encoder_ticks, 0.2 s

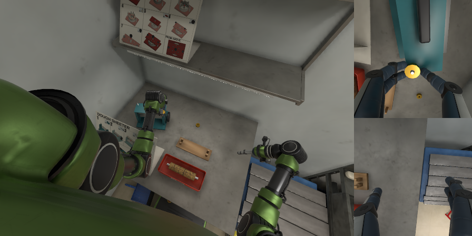R joints 12 6 97 41 -106 75, 518 -240 1029, 17 0 -98, 17 -98 3, 126, tips 0 -75 146, 12 74 147, -12 74 147. L joints 18 9 91 8 -61 168, 571 368 1021, 0 -1 -100, 99 13 0, 26, tips 0 23 146, 12 -21 147, -12 -20 147. Torso joints 842. Base. Head 26 57. Camera 97 31 1834, 49 24 -84, 44 -90 0
2187,2114,3149,2509,842,2896,126,0,-75,146,12,74,147,-12,74,147,2257,2153,3088,2141,1351,3960,26,0,23,146,12,-21,147,-12,-20,147,842,0,0,2048,2342,2699

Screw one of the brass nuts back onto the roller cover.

2187,2114,3149,2509,842,2896,126,0,-75,146,12,74,147,-12,74,147,2257,2153,3087,2141,1351,3960,26,0,23,146,12,-22,146,-12,-19,147,842,0,0,2048,2340,2699
